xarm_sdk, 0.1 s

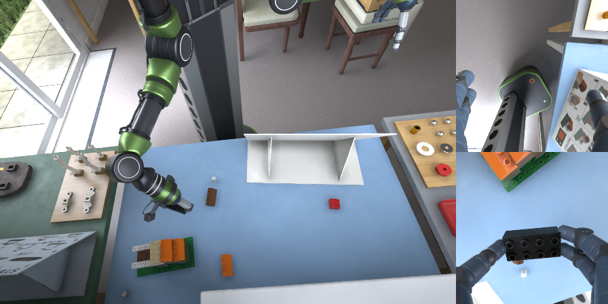R 299 -415 142, -1 0 -100, -84 -54 0, 57, tips 0 -37 144, 12 37 147, -12 37 147. L 328 441 329, 0 0 -100, 82 -58 0, 126, tips 0 75 145, 12 -74 147, -12 -74 147. Base. Camera 634 -374 863, -46 24 -86, 60 79 -10
right.set_servo_cartesian([299.5, -414.7, 142.5, 179.7, 0.2, -57.5])
right.set_gripper_position(385)
right.move_thumb(0.0, -36.8, 144.4)
right.move_index(11.5, 37.4, 146.6)
right.move_middle(-11.5, 37.4, 146.7)
left.set_servo_cartesian([327.9, 441.2, 328.7, 180.0, 0.1, 54.8])
left.set_gripper_position(850)
left.move_thumb(0.0, 75.2, 145.4)
left.move_index(11.5, -74.1, 146.5)
left.move_middle(-11.5, -74.1, 146.5)
base.move(0.0, 0.0, 0.0)

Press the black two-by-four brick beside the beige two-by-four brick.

right.set_servo_cartesian([306.1, -439.6, 152.2, 179.5, -0.1, -70.0])
right.set_gripper_position(287)
right.move_thumb(0.0, -7.5, 135.7)
right.move_index(11.5, 12.5, 140.7)
right.move_middle(-11.5, 12.5, 140.8)
left.set_servo_cartesian([327.9, 441.3, 328.6, 179.9, 0.1, 54.8])
